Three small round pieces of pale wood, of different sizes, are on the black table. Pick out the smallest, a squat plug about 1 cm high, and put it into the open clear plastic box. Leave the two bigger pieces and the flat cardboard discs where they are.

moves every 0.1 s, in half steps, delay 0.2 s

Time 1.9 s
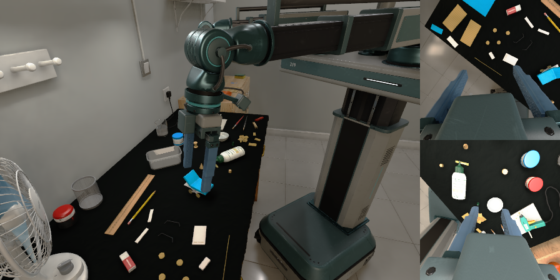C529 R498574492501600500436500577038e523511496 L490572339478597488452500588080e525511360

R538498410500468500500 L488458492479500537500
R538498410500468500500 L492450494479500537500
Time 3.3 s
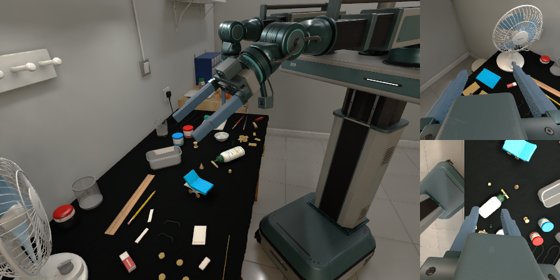C529 R517574444500600500404500527038e539511458 L488543338424550459452500588080e557511377

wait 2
L504496502
R504498502
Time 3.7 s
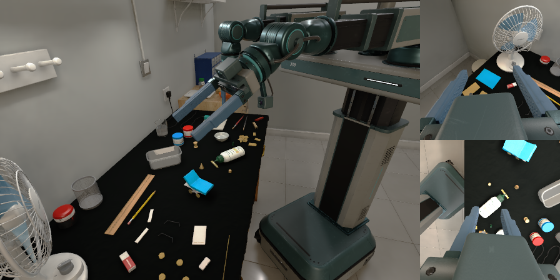C529 R517574444500600500404500527038e539511458 L487543338424550459452500588080e557511377

hold
hold
hold
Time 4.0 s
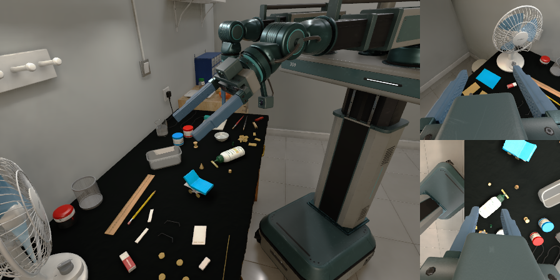C529 R517574444500600500404500527038e539511458 L488543338424550459452500588080e557511377

R501500501 L503500500
R501506501e499508499 L503506500e500508500
R501516501e499518499 L501514501e500518500
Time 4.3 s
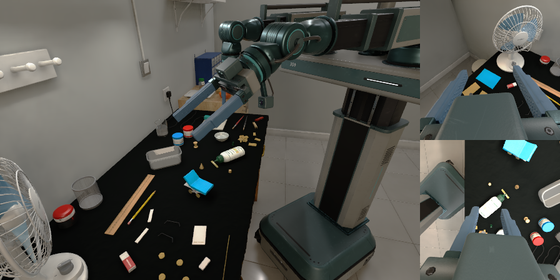C529 R517575445500600500404500527038e539512458 L488543338424550459452500588080e557512377

R501524501e499526499 L501524501e500526500
R501534501e499536499 L501532501e500536500
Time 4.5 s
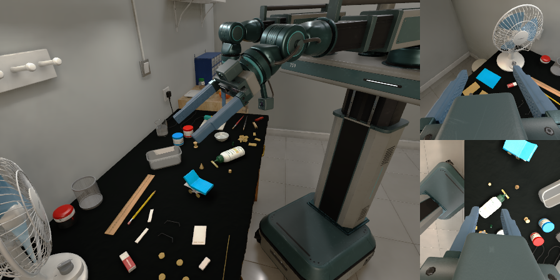C529 R517576445500600500404500527038e539513458 L488545338424550459452500588080e557513377

R501542501e499542499 L503540500e500542500
R503548500e499544499 L504548502e499544499
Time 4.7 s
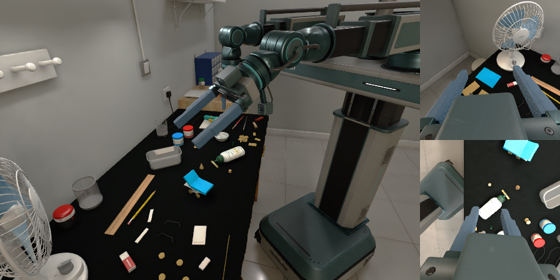C529 R517580445500600500404500527038e539517458 L488549338424550459452500588080e557517377

R503554500e499544499 L503554503e496544498
R501554501e499544499 L501550501e496544498
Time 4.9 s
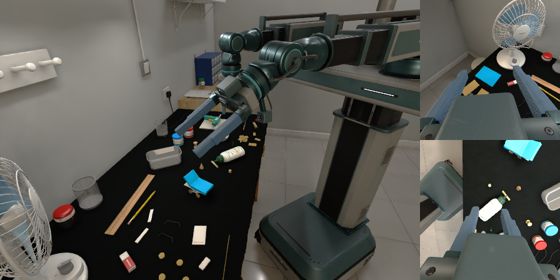C529 R517585445500600500404500527038e539522458 L488554338424551459452500588080e557522377

R501554501e499544499 L501548501e499544499
R501554501e500544500 L503546500e500544500
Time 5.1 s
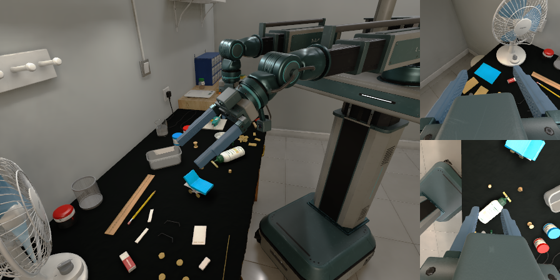C529 R517590444500600500404500527038e539527458 L488560338425551459452500588080e557527376

R504556502e500544500 L501548501e499544499
R503556500e500544500 L501546501e499544499
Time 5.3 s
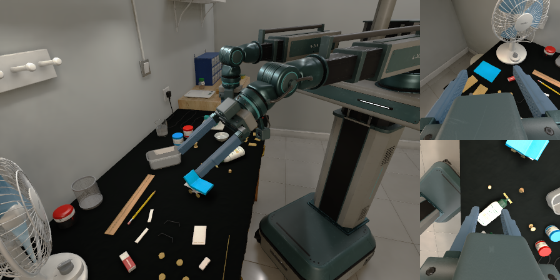C529 R517596445500600500404500527038e539532458 L488566338425552459452500588080e557532376

R501556501e499544499 L501546501e500544500
R501556501e499544499 L503546500e500544500
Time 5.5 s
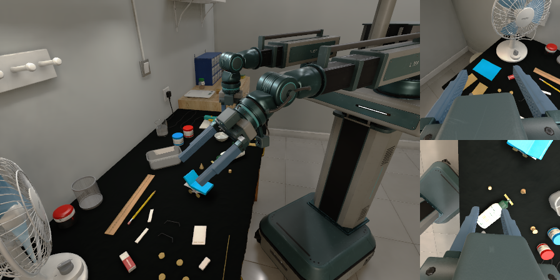C529 R517601444500600500404500527038e539537458 L488571338425552459452500588080e557537376

R501556501e499544499 L503546500e500544500
R503556500e499544499 L503546500e500544500
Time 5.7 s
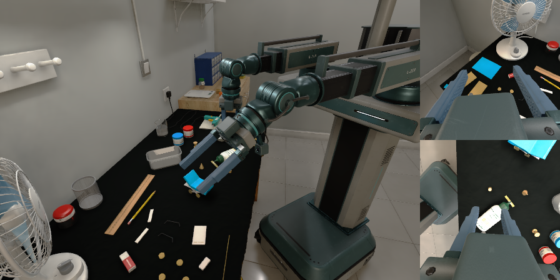C529 R517606445500600500404500527038e539542458 L488576338425552459452500588080e557542376

R501554501e499544499 L501546501e500544500
R501554501e499544499 L501546501e500544500
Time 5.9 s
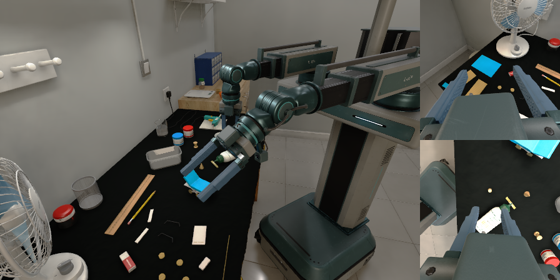C529 R517611445500600500404500527038e539547458 L488581338425551459452500588080e557547376

R501554501e499544499 L503546503e500544500
R503556500e499544499 L503548503e500544500
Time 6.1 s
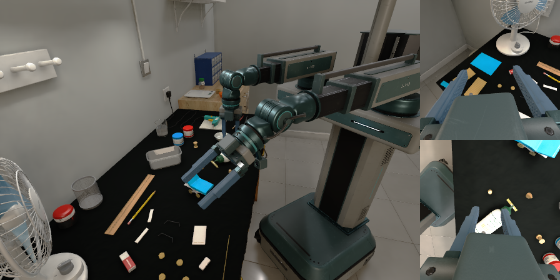C529 R517616445500600500404500527038e539552458 L488586338425551459452500588080e557552376

R503554500e499544499 L501546501e500544500
R501554501e499544499 L501546501e499544499
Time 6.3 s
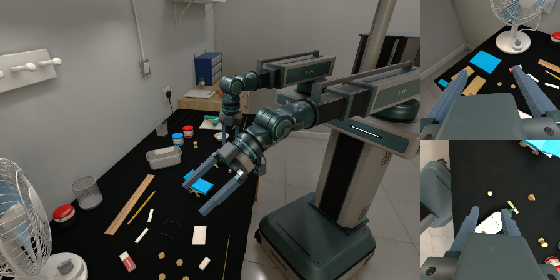C529 R517621445500600500404500527038e539557458 L488591338425552459452500588080e557557376

R501554501e499544499 L503546500e500544500
R501554501e499544499 L503546500e500544500
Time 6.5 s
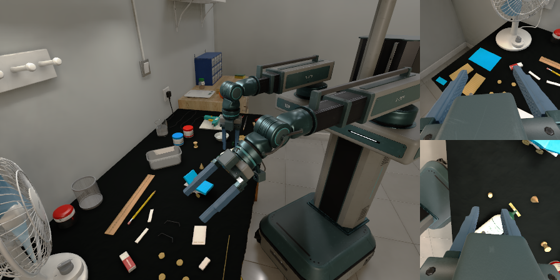C529 R517625445500600500404500527038e539562458 L488595338425551459452500588080e557562376

R501556501e499544499 L503546500e499544499
R501554501e499544499 L501546501e500544500
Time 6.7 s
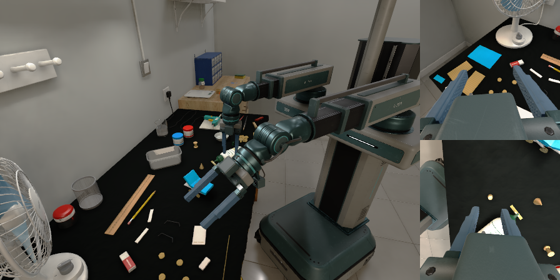C529 R517631445500600500404500527038e539567458 L488601338425551459452500588080e557567376

R501552501e499544499 L501544501e500544500
R503546500e499544499 L501538501e501544501
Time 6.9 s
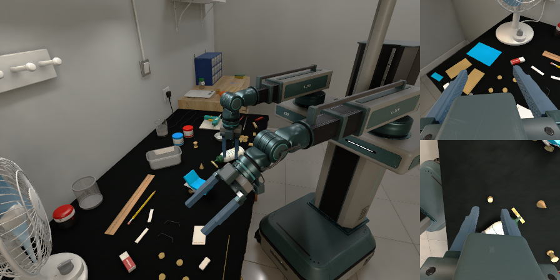C529 R517636445500600500404500527038e539572458 L488606338425551459452500588080e557572376

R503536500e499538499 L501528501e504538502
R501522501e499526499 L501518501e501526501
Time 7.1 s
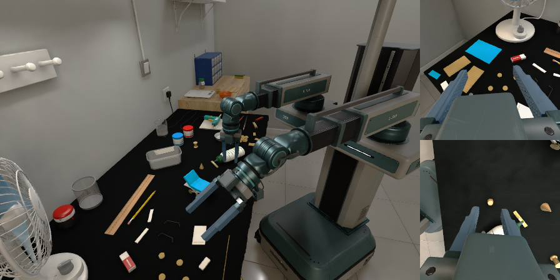C529 R517640445500600500404500527038e539577458 L488609338424551459452500588080e557577377

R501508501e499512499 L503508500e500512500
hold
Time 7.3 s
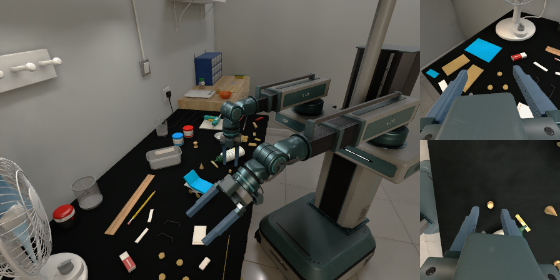C529 R517643445500600500404500527038e539580458 L488612338424550459452500588080e557580377

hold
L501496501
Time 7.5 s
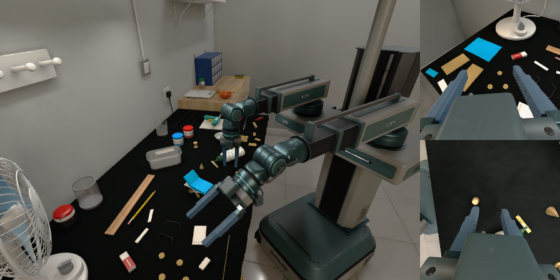C529 R517643445500600500404500527038e539580458 L488612338424550459452500588080e557580377

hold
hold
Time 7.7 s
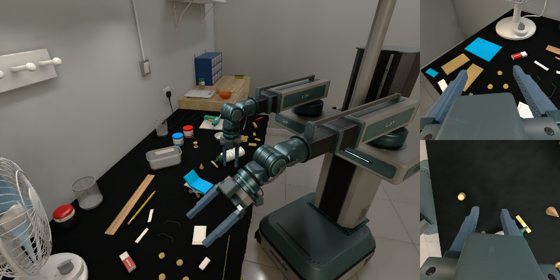C529 R518643445500600500404500527038e539580458 L488612338424550459452500588080e557580377

R535498482
R567498464
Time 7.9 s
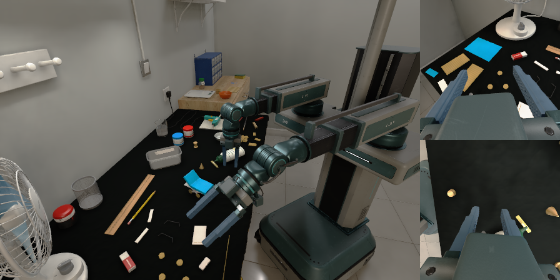C529 R518643445500600500404500527038e539580458 L488612338424550459452500588080e557580377

R582498457
R575498461
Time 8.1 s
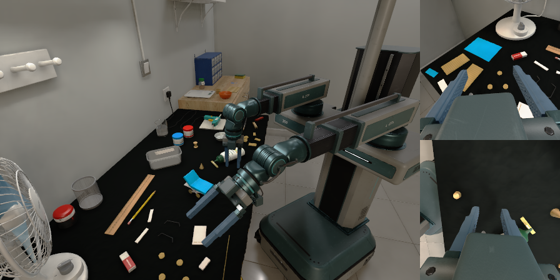C529 R524643441500600500404500527038e545580456 L488612338424550459452500588080e557580377

R547498477
R517498493
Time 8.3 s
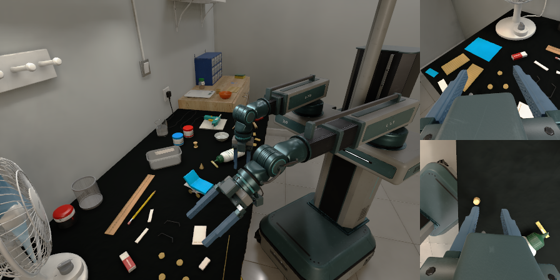C529 R534643436499600500404499527038e552580453 L488612338424550459452500588080e557580377

hold
hold
